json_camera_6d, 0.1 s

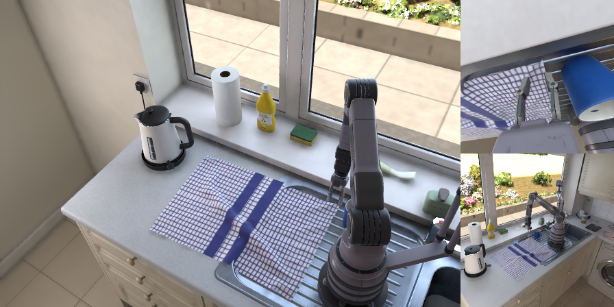R 369 162 1535, -5 83 56, 85 33 -41, 28. Camera 1272, -7 -70 -71
{"arm": {"position": [0.369, 0.162, 1.535], "rotation": [0.523, -0.451, 0.723, 0.851, 0.330, -0.409], "gripper": 0.028}}

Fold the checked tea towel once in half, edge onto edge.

{"arm": {"position": [0.372, 0.178, 1.552], "rotation": [0.521, -0.451, 0.725, 0.852, 0.327, -0.409], "gripper": 0.028}}
